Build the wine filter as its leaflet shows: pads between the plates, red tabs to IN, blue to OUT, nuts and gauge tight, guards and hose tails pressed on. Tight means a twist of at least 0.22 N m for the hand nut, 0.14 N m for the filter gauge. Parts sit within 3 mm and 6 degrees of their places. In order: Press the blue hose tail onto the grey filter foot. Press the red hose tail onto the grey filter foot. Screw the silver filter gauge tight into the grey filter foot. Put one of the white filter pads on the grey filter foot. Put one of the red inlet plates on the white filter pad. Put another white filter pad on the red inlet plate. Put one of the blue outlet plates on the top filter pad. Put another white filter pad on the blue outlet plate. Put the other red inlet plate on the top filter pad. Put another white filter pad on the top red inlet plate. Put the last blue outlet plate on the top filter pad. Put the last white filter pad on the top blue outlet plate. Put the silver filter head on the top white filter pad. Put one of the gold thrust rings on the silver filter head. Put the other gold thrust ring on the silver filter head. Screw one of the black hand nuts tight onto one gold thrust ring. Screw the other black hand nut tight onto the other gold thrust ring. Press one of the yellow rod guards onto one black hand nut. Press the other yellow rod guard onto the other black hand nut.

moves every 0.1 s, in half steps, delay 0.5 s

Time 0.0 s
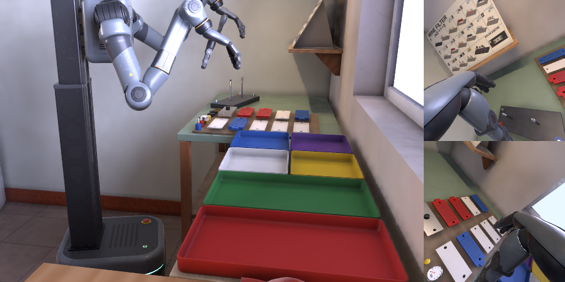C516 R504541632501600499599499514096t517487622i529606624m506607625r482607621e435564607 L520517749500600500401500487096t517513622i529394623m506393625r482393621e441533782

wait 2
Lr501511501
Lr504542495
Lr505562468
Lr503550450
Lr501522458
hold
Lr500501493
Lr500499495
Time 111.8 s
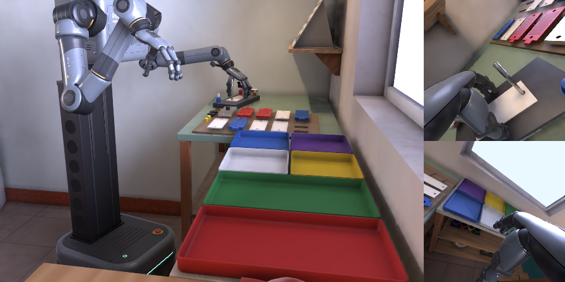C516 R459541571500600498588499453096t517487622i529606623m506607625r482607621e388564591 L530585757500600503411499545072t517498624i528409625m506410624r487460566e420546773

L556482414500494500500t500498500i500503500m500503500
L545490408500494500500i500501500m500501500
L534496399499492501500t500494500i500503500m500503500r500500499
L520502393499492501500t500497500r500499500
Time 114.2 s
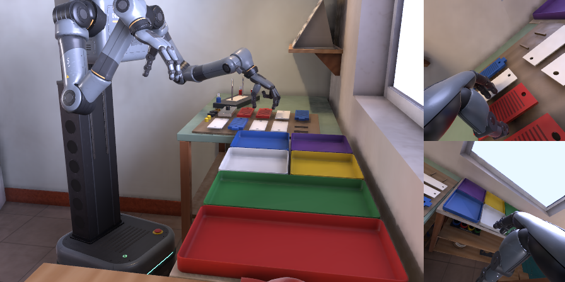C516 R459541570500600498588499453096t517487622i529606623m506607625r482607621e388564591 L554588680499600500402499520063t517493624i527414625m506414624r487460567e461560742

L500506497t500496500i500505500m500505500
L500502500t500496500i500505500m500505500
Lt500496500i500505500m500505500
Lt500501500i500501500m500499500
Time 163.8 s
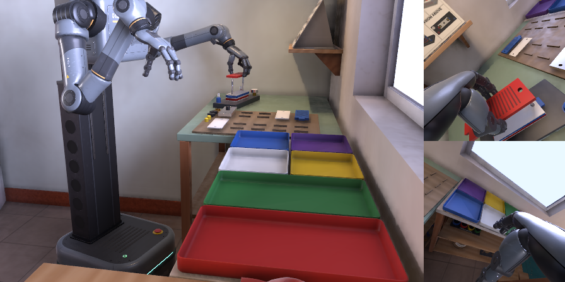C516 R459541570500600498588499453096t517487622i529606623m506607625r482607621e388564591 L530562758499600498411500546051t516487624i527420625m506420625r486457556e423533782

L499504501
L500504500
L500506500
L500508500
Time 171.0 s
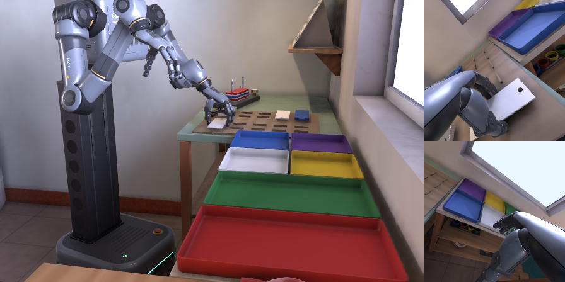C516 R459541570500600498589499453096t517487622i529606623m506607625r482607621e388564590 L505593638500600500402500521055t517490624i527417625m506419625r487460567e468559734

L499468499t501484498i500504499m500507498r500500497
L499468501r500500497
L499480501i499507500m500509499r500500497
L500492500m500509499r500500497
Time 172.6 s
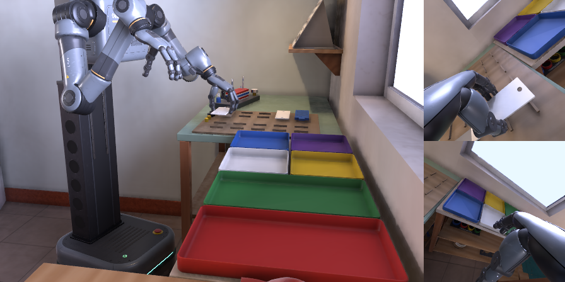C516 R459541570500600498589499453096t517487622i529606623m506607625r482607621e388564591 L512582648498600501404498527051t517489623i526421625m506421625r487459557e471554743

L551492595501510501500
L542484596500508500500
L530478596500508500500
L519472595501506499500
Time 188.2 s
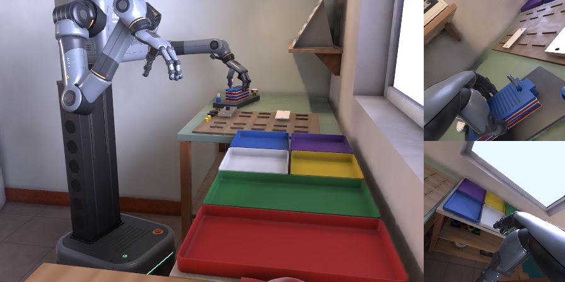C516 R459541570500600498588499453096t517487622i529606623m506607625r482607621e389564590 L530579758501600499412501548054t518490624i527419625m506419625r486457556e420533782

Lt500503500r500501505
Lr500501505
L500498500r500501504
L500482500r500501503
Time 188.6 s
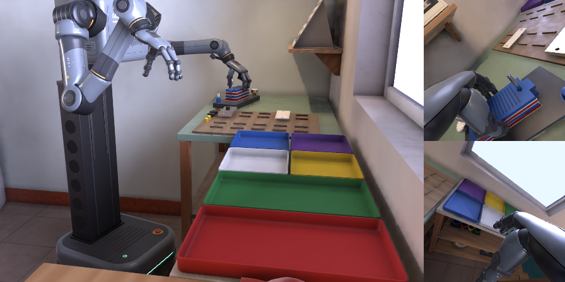C516 R459541570500600498588499453096t517487622i529606623m506607625r482607621e389564590 L530579758501600499412501548065t517495624i527413625m506413625r487458558e420533782

L502468496
L513464482500498500500
L528468462
L544476442501496501500
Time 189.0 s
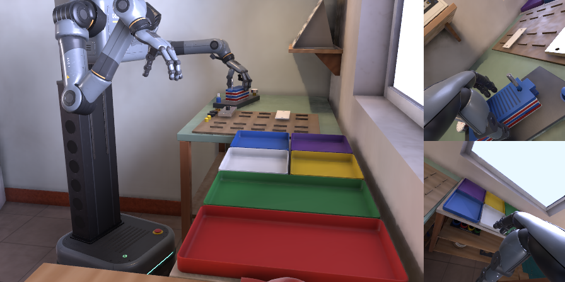C516 R459541570500600498588499453096t517487622i529606623m506607625r482607621e389564590 L530579758501600499412501548072t517498624i528410625m506409625r487459565e420533782

L554486426
L560492415501494501500
L560498410500494500500t499497500i500501500m500503500
L556504408500494500500i500500499m500501500
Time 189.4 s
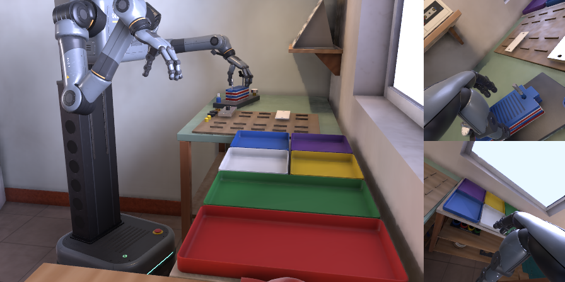C516 R459541571500600498589499453096t517487622i529606623m506607625r482607621e389564590 L533572754501600499412501547072t517498624i528410625m506409625r487460566e424532783

L552510409500492500500t500491500i500503500m500504499r500500499
L548512408500492500500t500498500i500503500m500502500r500500501
L545514405499492499500t500494500i500504500m500504500r500499500
L542518402500490497500t500502500i500501500m500501500r500500501
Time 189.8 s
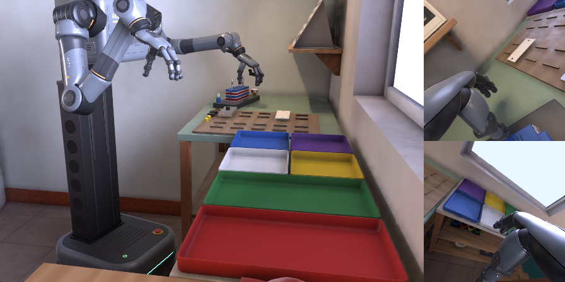C516 R459541570500600498588499453096t517487622i529606623m506607625r482607621e388564590 L545570737499600500410499544071t517497624i528410625m506410625r487460566e441533782

L539520399499488499500
L536520399499488499500m500499500
L535518400499488499500
L536520402500486500500
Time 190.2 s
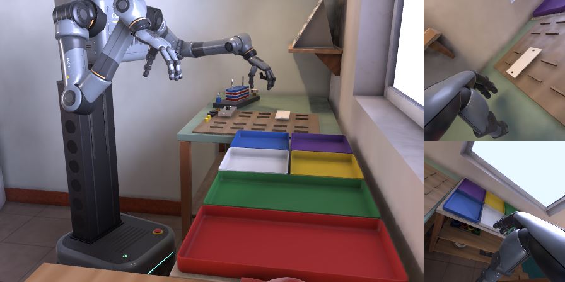C516 R459541570500600498588499453096t517487622i529606623m506607625r482607621e388564590 L556572717498600500408499538062t517491624i527413625m506413625r487460567e457536775

L538522406501486499500
L533526422500490497500
L526530437499494499500
L517530457499496499500
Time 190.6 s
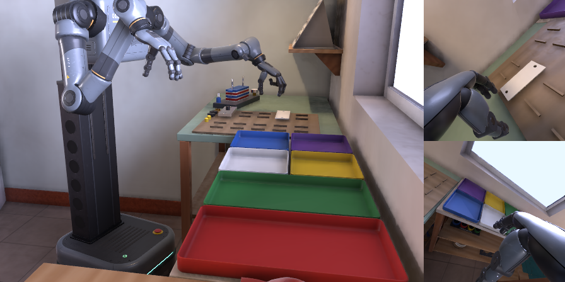C516 R459541570500600498588499453096t517487622i529606623m506607625r482607621e388564590 L565577693499600500404499528064t517493624i527413625m506414625r487460567e471542761

L511526473
L505518487
hold
hold
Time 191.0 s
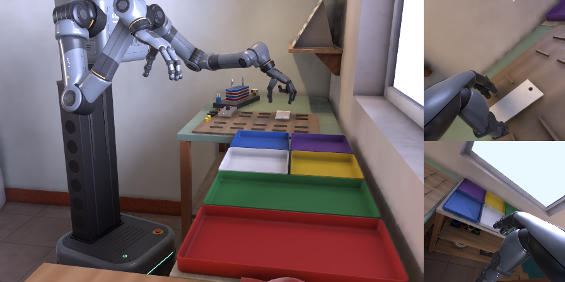C516 R459541570500600498588499453096t517487622i529606623m506607625r482607621e388564590 L572583678499600500402499522064t517493624i527413625m506413625r487460567e480546745

hold
L500510503
L498520504
L497526503
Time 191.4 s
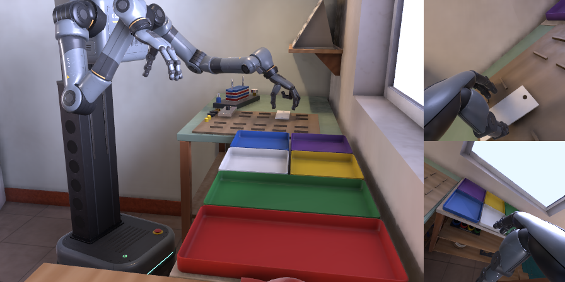C516 R459541570500600498588499453096t517487622i529606623m506607625r482607621e388564590 L573586675499600500402499521064t517493624i527413625m506413625r487460567e481547741

L497524500
L497520500500498500500
L499518501t500497500i500503500m500503500
L501512501t500495500i500505500m500505500
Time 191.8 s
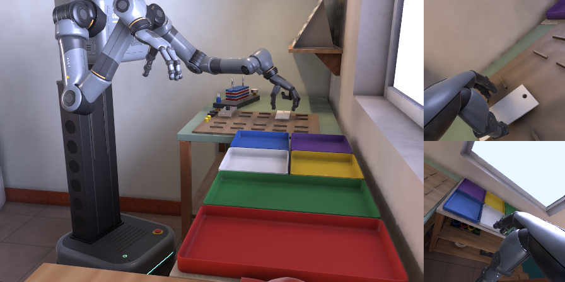C516 R459541570500600498588499453096t517487622i529606623m506607625r482607621e389564590 L573588676500600500402500521064t517493624i527413625m506413625r487460567e480547741

L501508501m500505500
Lt500496500i500505500m500505500
Lt500496500i500505500m500505500
Lt500501500i500505500m500499500
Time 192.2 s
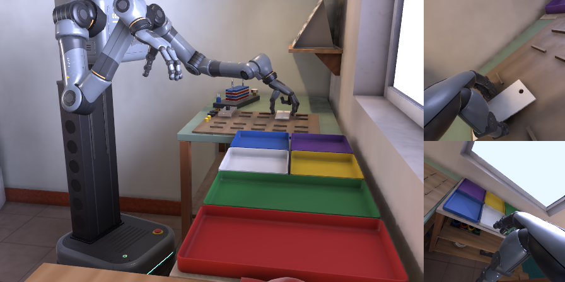C516 R459541570500600498589499453096t517487622i529606623m506607625r482607621e389564590 L573592676499600500402500520063t517493624i527414625m506414625r487460567e479549741

L497498500t500496500i500501500m500501500r500500499
L497488500t501490499i500502500m500504499r500500497
L500474500t501485499i500504500m500507499
L500466500i500506500r500500497
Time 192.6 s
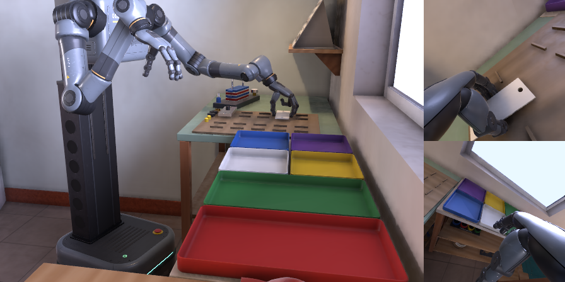C516 R459541570500600498589499453096t517487622i529606623m506607625r482607621e389564590 L573593676499600500402500520054t517489624i527419625m506419625r487460567e479549740

L500468500t501486499i499508499m500508499r500500497
L500480500r500500497
L500492500r500500497
L500498500
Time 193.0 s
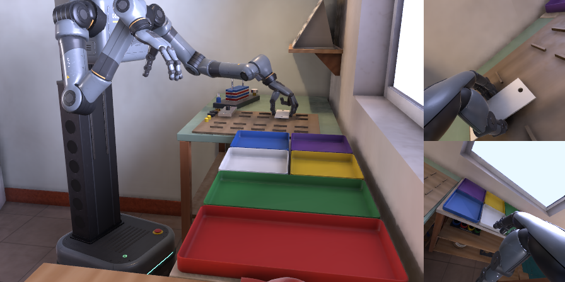C516 R459541570500600498588499453096t517487622i529606623m506607625r482607621e389564590 L573590676500600500402500520052t517487624i527419625m506419625r487460564e479548741

Lr500500497
L499496501
L493482513500502500500
L485468528r500499499
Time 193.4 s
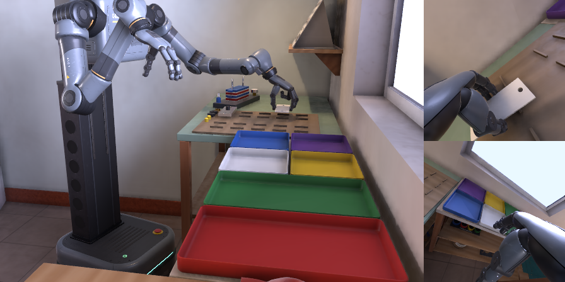C516 R459541570500600498588499453096t517487622i529606623m506607625r482607621e389564590 L573586676500600500402500520051t517488624i527420625m506420625r487460561e480548742

L473456550500504500500
L464452570500506500500e471478571
L458458584501508501500r500499499
L455466592501510501500
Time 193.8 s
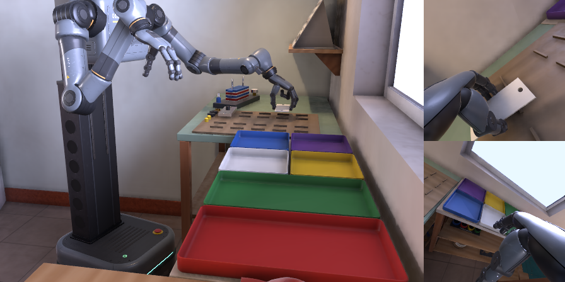C516 R459541570500600498588499453096t517487622i529606623m506607625r482607621e388564590 L572584678500600500402500521051t517488624i527420625m506420625r487460558e479547743

L454468594500512500500
L452468592500512500500
L451468594501510501500
L450468595500510503500
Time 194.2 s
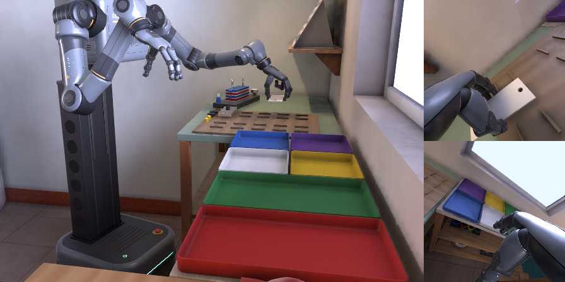C516 R459541570500600498589499453096t517487622i529606623m506607625r482607621e388564590 L565576691500600500403500525051t517488624i527420625m506420625r487459557e473543757

L451470596500510503500
L451472596501510501500
L451474596501510501500
L450478595501510501500
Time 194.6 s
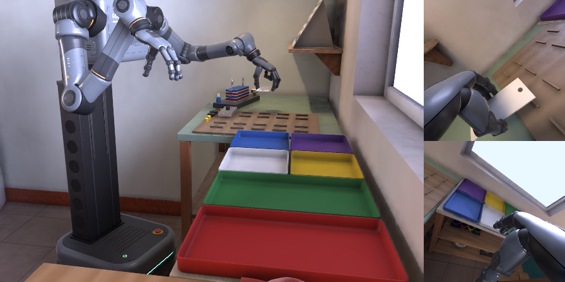C516 R459541570500600498589499453096t517487622i529606623m506607625r482607621e388564590 L553568713500600500406500533051t517488624i527420625m506420625r487458557e459537773

L450484595500508500500
L454488594500508500500
L458494584501508501500
L466502568501506501500
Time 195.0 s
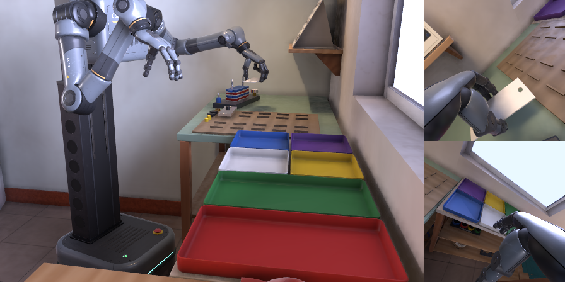C516 R459541570500600498589499453096t517487622i529606623m506607625r482607621e388564590 L544563731500600500408500540051t517488624i527420625m506420625r487458557e442532782

L475510549501504501500
L482514534
L491512517
L497510506
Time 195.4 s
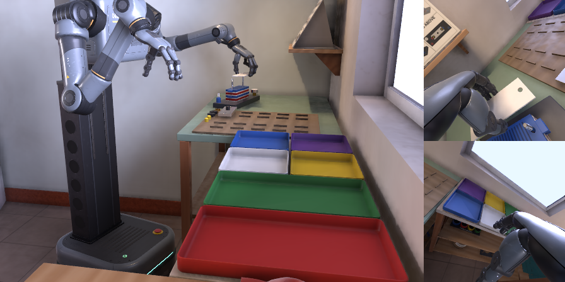C516 R459541571500600498589499453096t517487622i529606623m506607625r482607621e388564590 L534560750501600500411500546051t517488624i527420625m506420625r487458557e427531784

L499508501
hold
hold
L500500500500502500500
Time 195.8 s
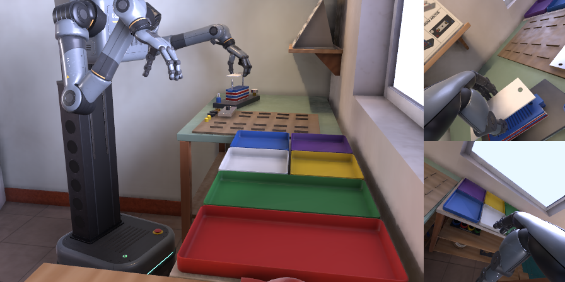C516 R459541570500600498589499453096t517487622i529606623m506607625r482607621e388564590 L530562758500600501412500547051t517488624i527420625m506420625r487458557e422531783

hold
hold
hold
L501504499
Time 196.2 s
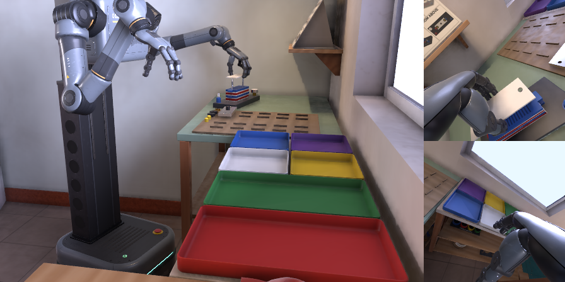C516 R459541570500600498588499453096t517487622i529606623m506607625r482607621e388564590 L530563758500600501412500547051t517488624i527420625m506420625r487458557e422531783

L501508499
L500510500
L500512500
L500512500
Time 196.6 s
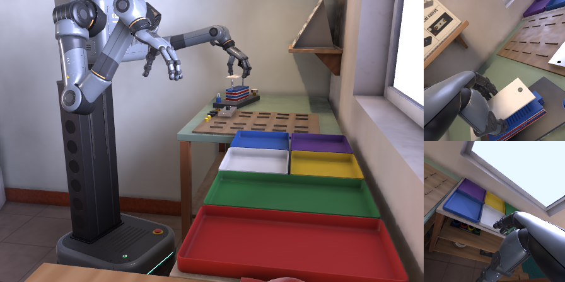C516 R459541570500600498588499453096t517487622i529606623m506607625r482607621e388564590 L530563758500600501412500548051t517488624i527420625m506420625r487458557e422531783

L500508500
hold
hold
hold
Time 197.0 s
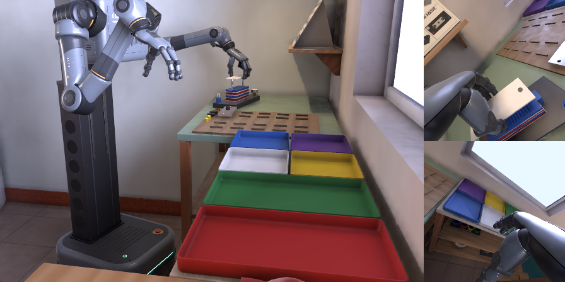C516 R459541570500600498588499453096t517487622i529606623m506607625r482607621e388564590 L530565758500600501412500548051t517488624i527420625m506420625r487458557e422532783

L500516500
L501532501
L501536501
L500534500500498500500
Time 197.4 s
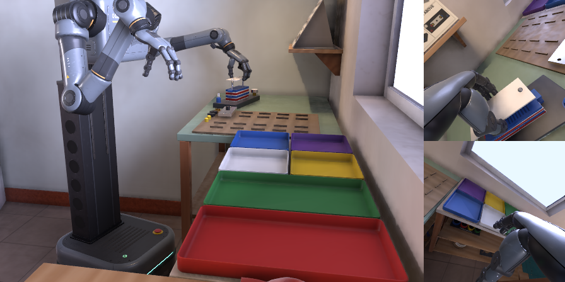C516 R459541570500600498588499453096t517487622i529606623m506607625r482607621e388564590 L530566758500600501412500548051t517488624i527420625m506420625r487458557e422532783

L499526501
L499518501t500489499i500505500m500505499r500499500
L500512500t500496500i500502500m500502500
L500510500t500501500i500499500m500499500r500501500
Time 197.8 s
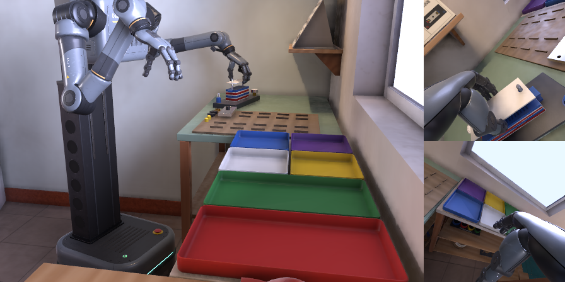C516 R459541570500600498588499453096t517487622i529606623m506607625r482607621e388564590 L530572758500600501412499548051t517488624i527420625m506420625r487458557e421533782

L500506500t500501500i500499500m500499500r500501500
Lt500502500i500498500m500498500
Lt500502500i500498500m500498500
Lt500505500i501494500m500494500r500500502
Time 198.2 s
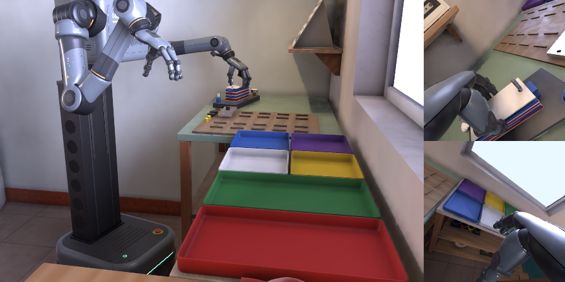C516 R459541570500600498588499453096t517487622i529606623m506607625r482607621e388564590 L530576758500600501412499547052t517488624i527420625m506420625r486457557e421535781

Lt500507500i501492500m500491500r500501505
Lr500502506
Lr500501506
Lr500500505
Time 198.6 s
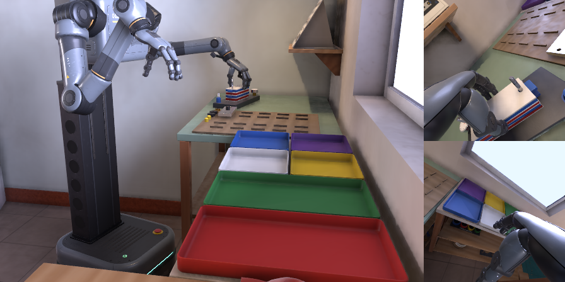C516 R459541570500600498588499453096t517487622i529606623m506607625r482607621e388564590 L530577758500600501412499547057t517491624i527418625m506418625r487458557e421535781

R500492500e499492501 L500492500e500490500
R500478500e499478501 L500478500r500500502e500476500
R500464500e499464501 L500464500e500462500
R500454500e503456497 L499454499e500456500
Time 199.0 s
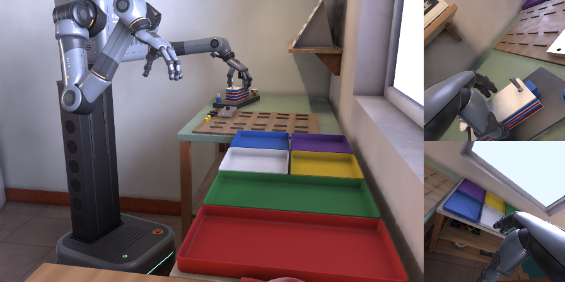C516 R459541570500600498589499453096t517487622i529606623m506607625r482607621e388564590 L530577758500600501412500547071t517497624i527410625m506409625r487460563e421535781

R500444500e506452489 L499444499e500454503
R499450499e504454493 L500450500e501456501
R499458499e503460503 L500458500e500458500
R500460500e499458499 L500458500e500458500
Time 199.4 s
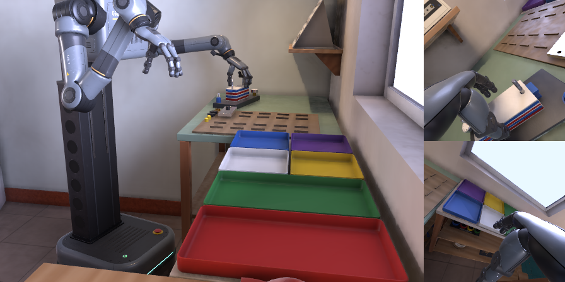C516 R459536570500600498588499453096t517487622i529606623m506607625r482607621e389560590 L530572758500600501412500547072t517498624i528410625m506409625r487460566e421530781

R500460500e499458499 L500458500e500458500
R500460500e499460501 L500460500e500458500
R500458500e499458499 L500458500e500458500
R500458500e500458500 L500458500e500458500
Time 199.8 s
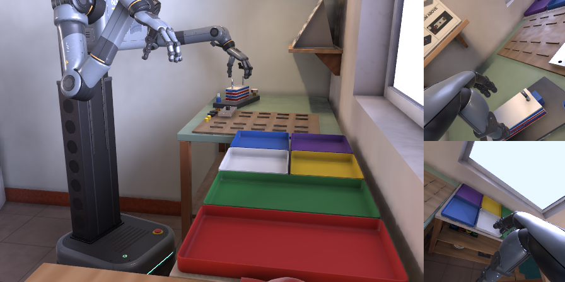C516 R459525570500600498588499453096t517487622i529606623m506607625r482607621e390550590 L530561758500600501412500547072t517498624i528410625m506409625r487460567e421521781

R500462500e498462507 L500462500e500460500
R500474500e488466511 L500474500e500464497
R499488501 L500488500
hold
